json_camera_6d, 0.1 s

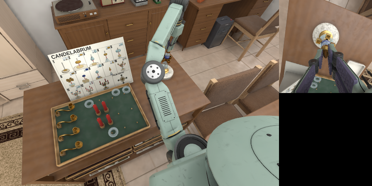R 180 -278 826, -2 55 84, 68 62 -39, 11. Base. Camera 763, 2 -55 -83
{"arm": {"position": [0.180, -0.278, 0.826], "rotation": [0.734, -0.562, 0.381, 0.679, 0.622, -0.391], "gripper": 0.011}, "base": [0.000, 0.000, 0.000]}

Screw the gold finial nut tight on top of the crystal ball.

{"arm": {"position": [0.179, -0.276, 0.827], "rotation": [0.973, -0.184, 0.137, 0.229, 0.817, -0.530], "gripper": 0.009}, "base": [0.000, 0.000, 0.000]}
